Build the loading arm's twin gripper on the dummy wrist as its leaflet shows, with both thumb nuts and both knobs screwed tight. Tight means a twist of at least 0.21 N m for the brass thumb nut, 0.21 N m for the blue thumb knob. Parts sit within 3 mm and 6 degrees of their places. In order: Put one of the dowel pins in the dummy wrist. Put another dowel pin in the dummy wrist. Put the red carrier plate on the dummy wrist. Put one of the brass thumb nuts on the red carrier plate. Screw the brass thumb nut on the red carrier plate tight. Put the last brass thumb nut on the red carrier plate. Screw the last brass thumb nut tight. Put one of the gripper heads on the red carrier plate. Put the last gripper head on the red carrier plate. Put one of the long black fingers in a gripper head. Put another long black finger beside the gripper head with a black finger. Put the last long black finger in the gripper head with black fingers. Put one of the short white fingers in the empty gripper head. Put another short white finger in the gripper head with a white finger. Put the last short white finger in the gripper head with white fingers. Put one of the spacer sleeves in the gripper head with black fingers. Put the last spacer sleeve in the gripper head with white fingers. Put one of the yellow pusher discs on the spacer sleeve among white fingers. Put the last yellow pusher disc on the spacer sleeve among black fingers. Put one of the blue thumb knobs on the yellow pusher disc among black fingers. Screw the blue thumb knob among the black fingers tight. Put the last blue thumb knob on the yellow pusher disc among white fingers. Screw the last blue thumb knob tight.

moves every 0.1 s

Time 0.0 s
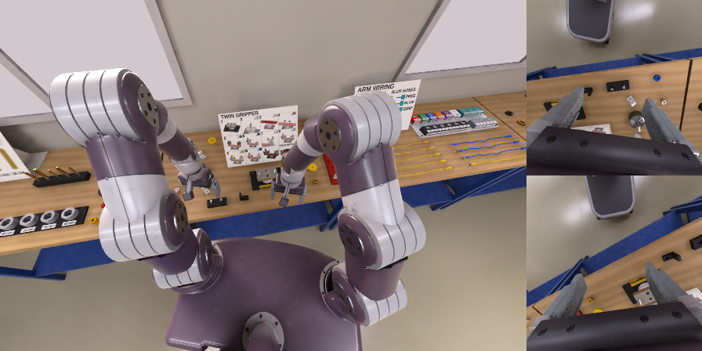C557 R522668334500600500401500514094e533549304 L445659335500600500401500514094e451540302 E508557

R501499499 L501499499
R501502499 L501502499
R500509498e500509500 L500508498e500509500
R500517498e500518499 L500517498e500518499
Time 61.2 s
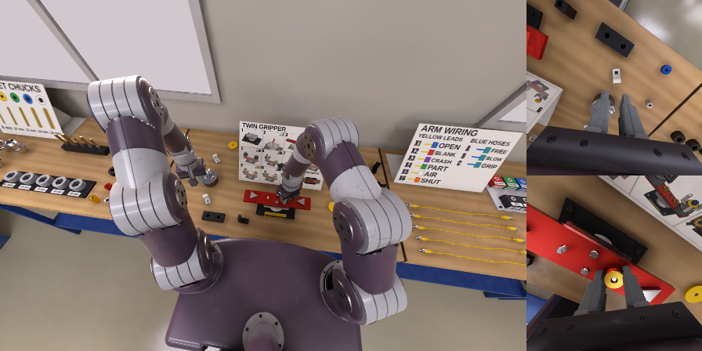C557 R525694344500600500584500555029e533572318 L433671352500600500403500478020e443552319 E508557

R501500498500500500511
hold
R500499500
R500499500500491500500
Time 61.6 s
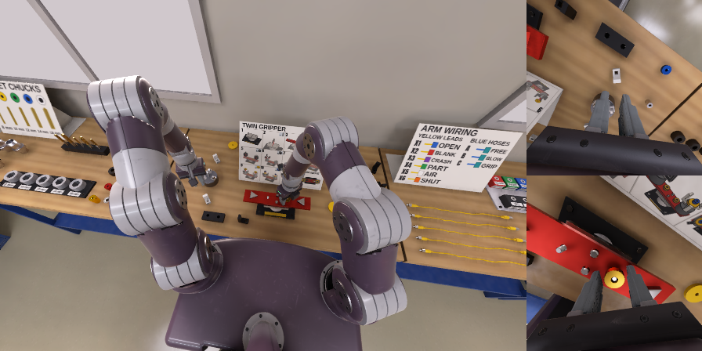C557 R525694344500600500583500556040e533572318 L433671352500600500403500478020e443552319 E508557

R501499500500475500500
R501499499501459500500
R501499499501449500500
R500499499500443500500
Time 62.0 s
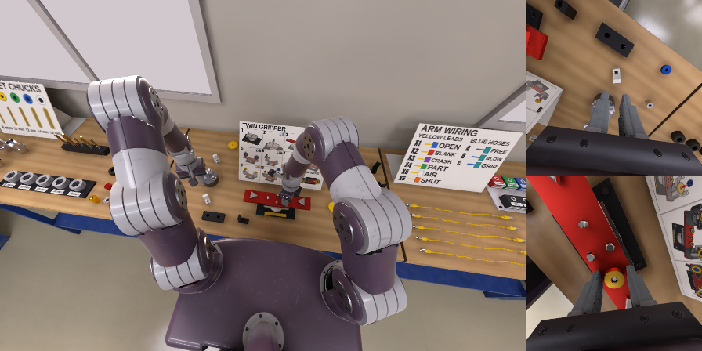C557 R525694344500600501533499594040e533572318 L433671352500600500403500478020e443552319 E508557

R500499499500443500500
R501499499500442500500
R501499499500442500500
R501499499500441500500
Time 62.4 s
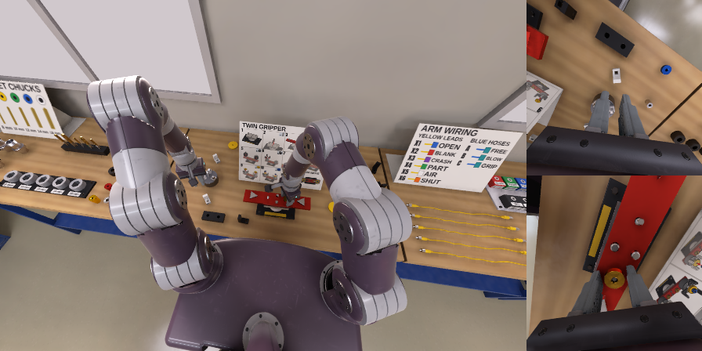C557 R525694344500600500449500586040e533572318 L433671352500600500403500478020e443552319 E508557

R501499499500442500500
R501500499500442500500
R501500499500442500500
R501499499500442500500
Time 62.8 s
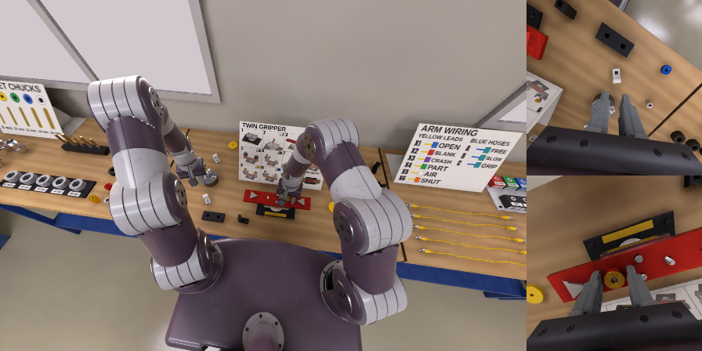C557 R525694344500600500401500516040e533572318 L433671352500600500403500478020e443552319 E508557

R501499499500443499500
R500499499500443499500
R500500499500442500500
R501500499500442500500e499499504 Le500500499
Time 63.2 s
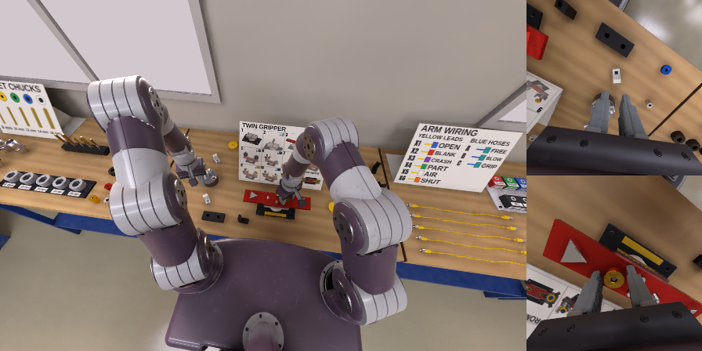C557 R525694344500600500424500435040e533572318 L433671352500600500403500478020e443552319 E508557

R501499499500442500500
R501499499500442500500
R501499499500442500500
R501499499500442500500
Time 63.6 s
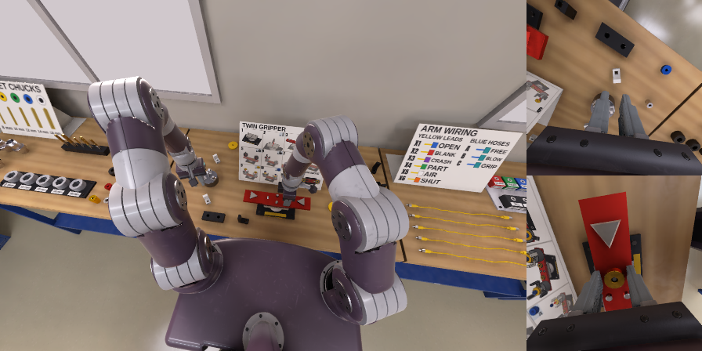C557 R525694344500600500500500400040e533572319 L433671352500600500403500478020e443553318 E508557

R501499499500443500500
R501500499501442500500
R501500499501442500500
R500499499500445500500
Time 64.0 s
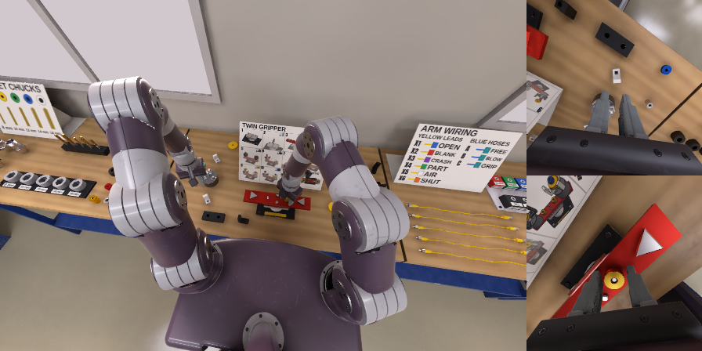C557 R525694344500600500577500436040e533572319 L433671352500600500403500478020e443553318 E508557

R500499499500454500500
R501499499500468500460
R501499499500485500500
hold
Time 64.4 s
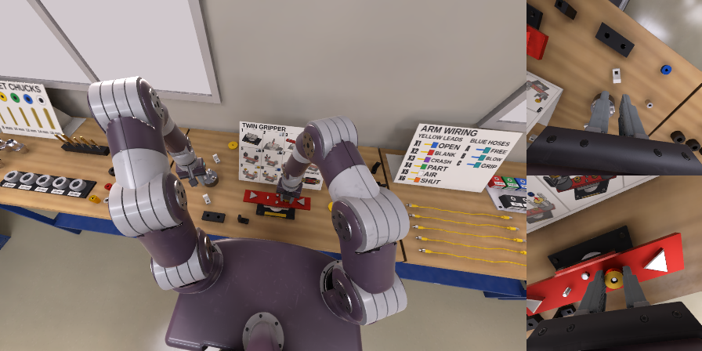C557 R525694344500600500595500470029e533572319 L433671352500600500403500478020e443553319 E508557

hold
hold
hold
R501500499501517500500
R501500499501535500500
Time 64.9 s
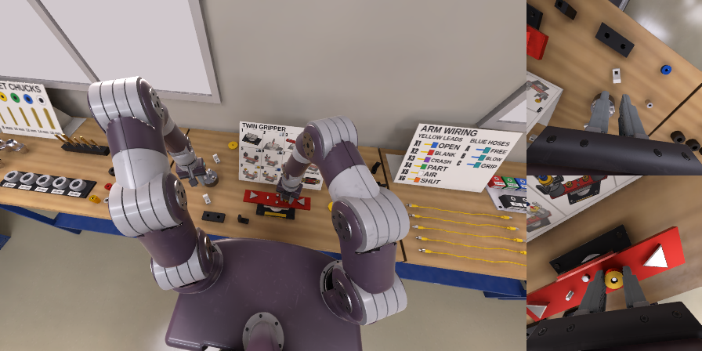C557 R525694344500600500589500454029e533572319 L433671352500600500403500478020e443553319 E508557

R500500499500547500500
R500500499500554500500
R500500499500557500500
R500500499500557500500
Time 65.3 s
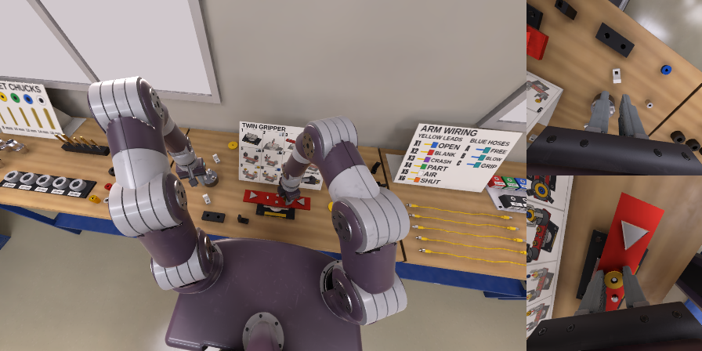C557 R525694344500600500528500404029e532572319 L433671352500600500403500478020e443553319 E508557

R500500499500557500500
R500500499501559500500
R500500499501558500500
R500500499501557500500
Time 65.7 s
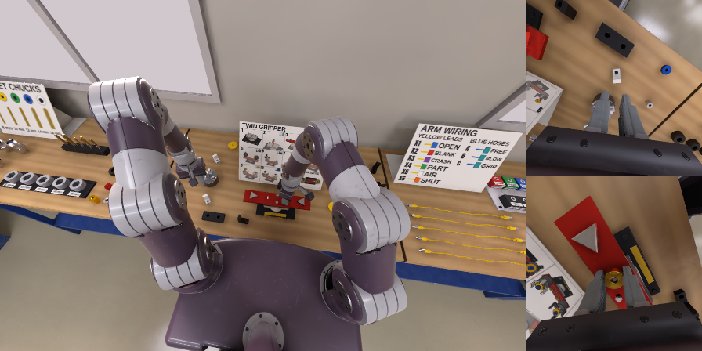C557 R525694344500600500445500417029e532573319 L433671352500600500403500478020e443553319 E508557

R501500499501557500500
R501500499501559500500
R501500499501558500500
R501500499500558500500
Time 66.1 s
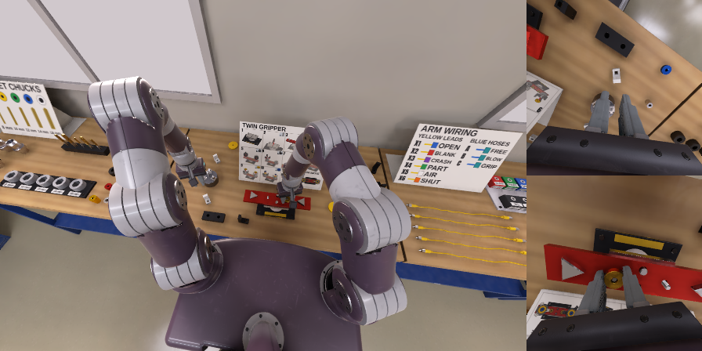C557 R525694344500600500401500489029e533573318 L433671352500600500403500478020e443553319 E508557

R501500499500558500500
R501500499500558500500
R501500499500558500500
R501500499501558500500
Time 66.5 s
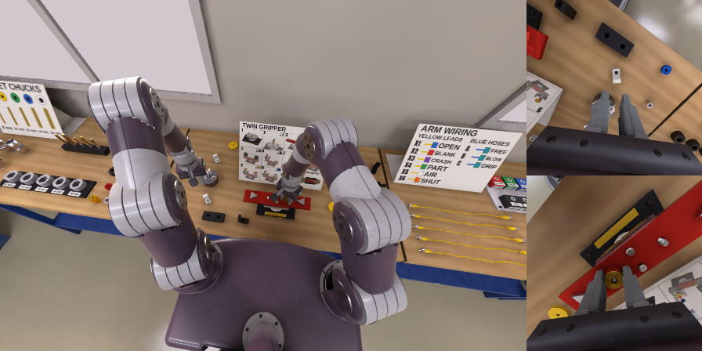C557 R525694344500600500427500569029e533573318 L433671352500600500403500478020e443553319 E508557

R501500499501558500500
R501500499500558500500
R501500499500559500500
R501500499501558500500
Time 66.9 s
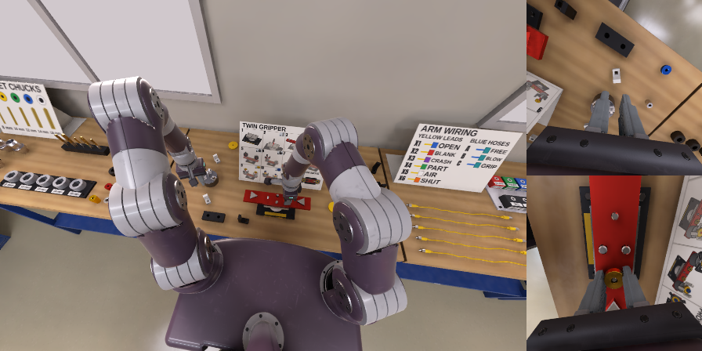C557 R525695344500600500506500600029e533573318 L433671352500600500403500478020e443553319 E508557

R501500499501558500500
R501500499501556500500e499499503 Le500500499
R501500499501551500500
R501500499501542500500
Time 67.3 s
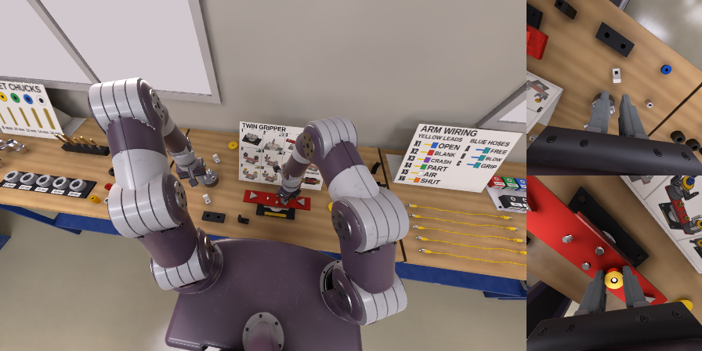C557 R525695344500600500575500567029e533573319 L433671352500600500403500478020e443553318 E508557

R501500499501525500500
hold
hold
hold
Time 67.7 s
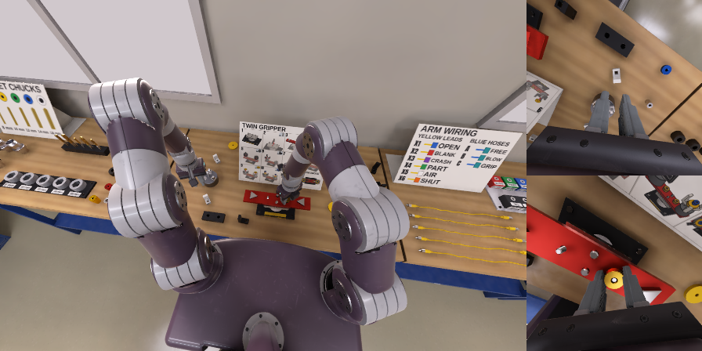C557 R525695344500600500584500555029e533573319 L433671352500600500403500478020e443553318 E508557

R501500499500500500515
R501500499500500500511
hold
hold
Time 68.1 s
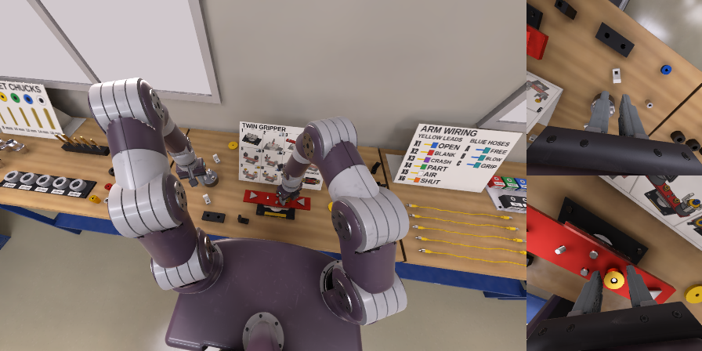C557 R525695344500600500584500555040e533573319 L433671352500600500403500478020e443553318 E508557

R501499499501491500500
R501499499500474500500
R501499499500459500500
R500499499500449500500
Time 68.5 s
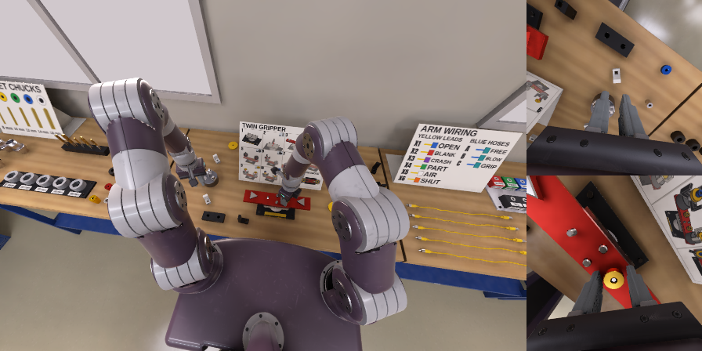C557 R525695344500600500552500586040e533573319 L433671352500600500403500478020e443553318 E508557

R500499499500444500500
R501499499500442500500
R501499499500442500500
R501499499500442500500
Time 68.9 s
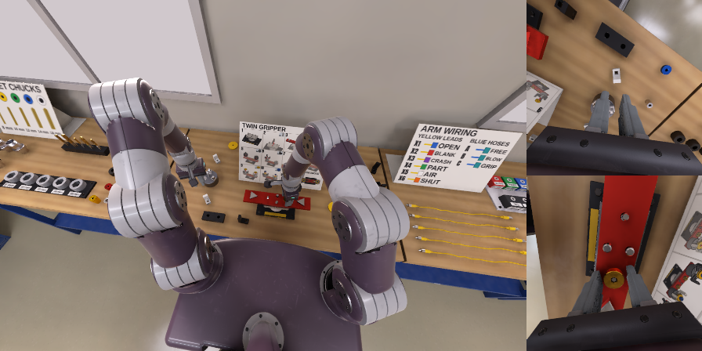C557 R525695344500600500469500595040e533573319 L433671352500600500403500478020e443553318 E508557

R501499499500442500500
R501499499500442500500
R501499498500441500500
R501500498500442500500
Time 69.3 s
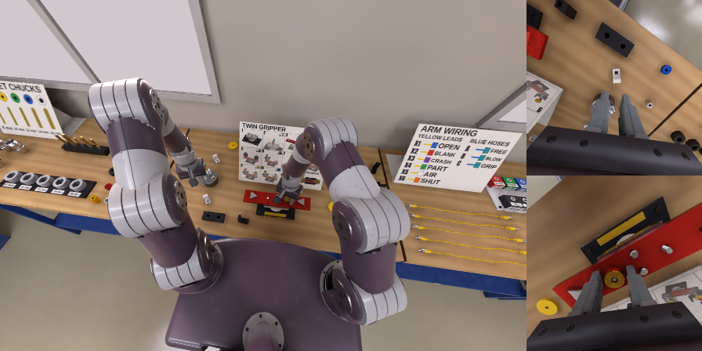C557 R525695344500600500407500537040e533573319 L433671352500600500403500478020e443553318 E508557

R501500499500442500500
R500499499500442500500
R500499499500443500500
R501499499500443500500
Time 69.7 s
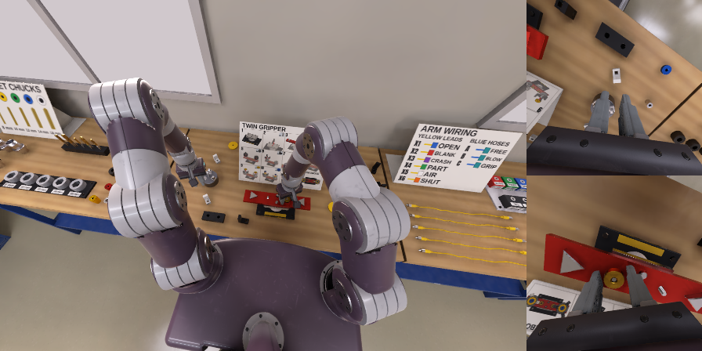C557 R525695344500600500411500454040e533573319 L433671352500600500403500478020e443553318 E508557

R501499499500442500500
R501499499500441500500
R501499499500442499500
R500499500501442500500
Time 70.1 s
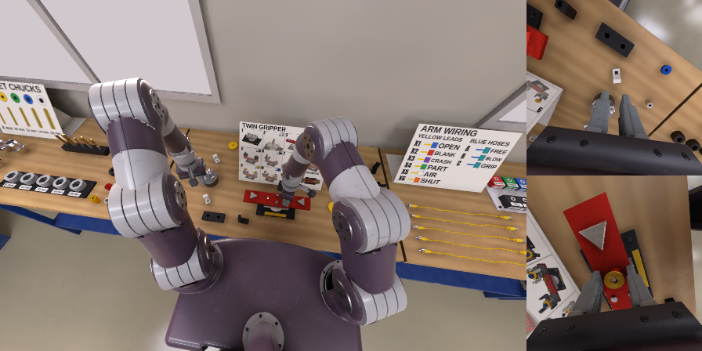C557 R525695344500600500479500402040e533573319 L433671352500600500403500478020e443553318 E508557

R500499500500443500500
R501500499500442500500
R501500499500443500500
R501499499500442500500
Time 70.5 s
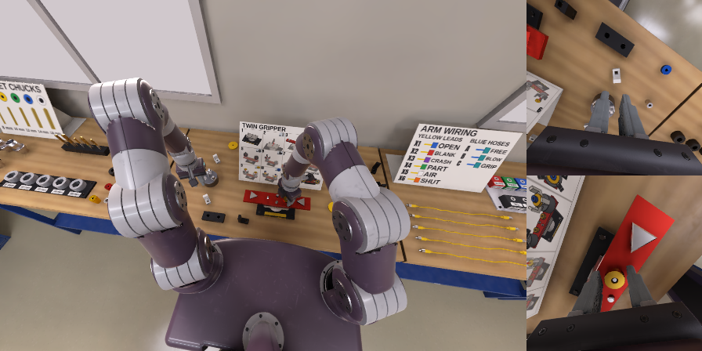C557 R525695344500600500561500421040e533573319 L433671352500600500403500478020e443553318 E508557

R501499499501446500500
R501499499501453500500
R501499499500467500460
R500499499500485500500
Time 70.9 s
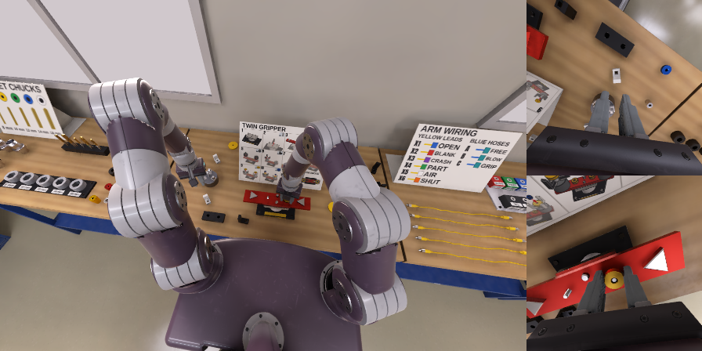C557 R525695344500600500595500469029e533573319 L433671352500600500403500478020e443553318 E508557

hold
hold
R501499499500500500500
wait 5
R501499498
hold
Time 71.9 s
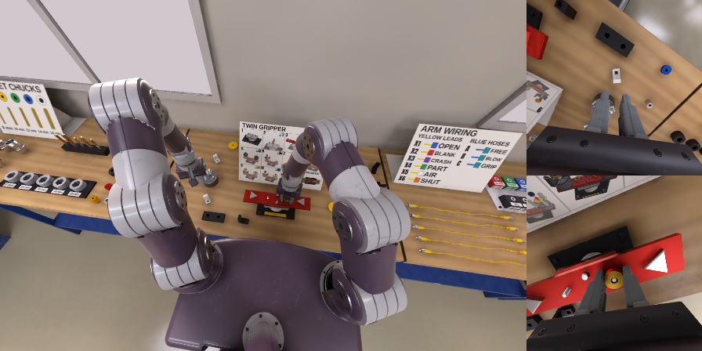C557 R525695344500600500595500470029e533573318 L433671352500600500403500478020e443553318 E508557

hold
R501499498500517500500
R501499498500535500500
R501499498500547500500
